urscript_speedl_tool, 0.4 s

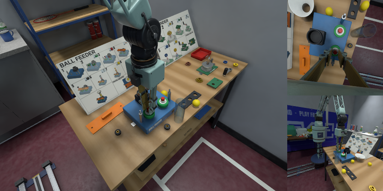R -19 510 444, 0 100 0, 72 0 -69, 29. Base. Camera 626, -6 70 71, 100 8 0

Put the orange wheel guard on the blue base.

speedl(in_tool([-0.012, -0.017, -0.073, 0.00, 0.00, 0.00]), a=5)
rq_move(213)
set_base([0.000, 0.000, 0.000])
